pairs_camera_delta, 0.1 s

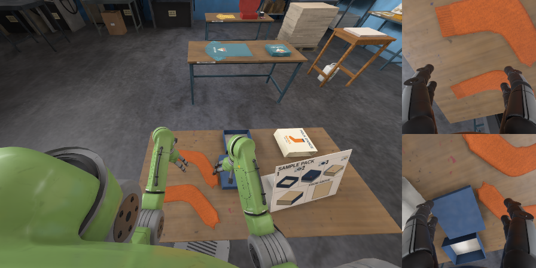R 141 201 671, 0 61 79, -96 -23 18, 126, tips 18 -74 147, 18 74 147, -18 74 147, -18 -74 147. L -156 168 752, 0 61 79, 95 24 -18, 126, tips 18 74 147, 18 -74 147, -18 -74 147, -18 74 147. Base. Camera 838, 0 -61 -79

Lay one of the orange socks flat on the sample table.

R: position x=-5 y=+0 z=-1 rotation rx=+0.0 ry=+1.1 rz=+1.4 thumb thumb_x=+0 thumb_y=+4 thumb_z=+0 index index_x=+0 index_y=-3 index_z=+0 middle middle_x=+0 middle_y=-3 middle_z=+0 ring ring_x=+0 ring_y=+3 ring_z=+0 | L: position x=+1 y=-5 z=+3 rotation rx=+0.1 ry=-0.2 rz=-0.2 thumb thumb_x=+0 thumb_y=-4 thumb_z=+0 index index_x=+0 index_y=+4 index_z=+0 middle middle_x=+0 middle_y=+4 middle_z=+0 ring ring_x=+0 ring_y=-4 ring_z=+0 | base forward=+0 left=+0 turn_left=+0.0
